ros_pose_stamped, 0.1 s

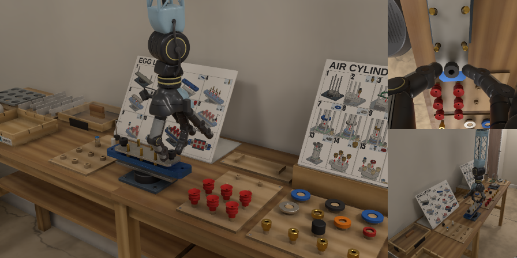R 603 -90 899, 0 0 -100, 99 -14 0, 32, tips 0 -29 176, 30 120 161, 0 27 178, -30 125 157. Base. Camera -279 -722 1381, 79 50 -36, 53 -85 -1
pose: {position: {x: 0.6035, y: -0.0896, z: 0.8994}, orientation: {x: -0.755, y: -0.656, z: 0.002, w: 0.000}}
gripper: {position: 0.0321}
thumb: {thumb_x: 0.0000, thumb_y: -0.0287, thumb_z: 0.1757}
index: {index_x: 0.0303, index_y: 0.1203, index_z: 0.1609}
middle: {middle_x: 0.0000, middle_y: 0.0267, middle_z: 0.1782}
ring: {ring_x: -0.0303, ring_y: 0.1248, ring_z: 0.1569}
base: {forward: 0.0000, left: 0.0000, turn_left: 0.000}

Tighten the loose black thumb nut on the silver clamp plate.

pose: {position: {x: 0.6035, y: -0.0895, z: 0.8995}, orientation: {x: -0.649, y: -0.760, z: 0.002, w: 0.000}}
thumb: {thumb_x: 0.0000, thumb_y: -0.0288, thumb_z: 0.1756}
index: {index_x: 0.0303, index_y: 0.1239, index_z: 0.1573}
middle: {middle_x: 0.0000, middle_y: 0.0260, middle_z: 0.1781}
ring: {ring_x: -0.0303, ring_y: 0.1237, ring_z: 0.1573}
